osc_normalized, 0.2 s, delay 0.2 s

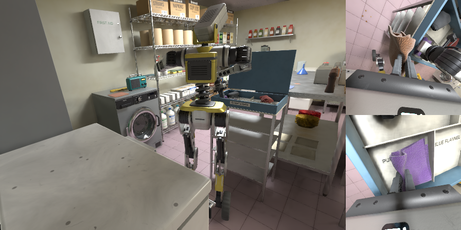R 448 -81 847, -13 -34 -93, -34 -87 36, 10. L 465 117 1002, -2 -42 -91, -3 -91 42, 11. Base. Camera -1105 -228 1266, 87 36 -34, 36 -93 -6

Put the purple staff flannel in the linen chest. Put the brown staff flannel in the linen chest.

[0.003, 0.003, -0.028, 0.095, -0.032, 0.001, 0.86, 0.000, 0.000, 0.000, 0.000, 0.000, 0.000, 0.86, 0.000, 0.000, 0.000]
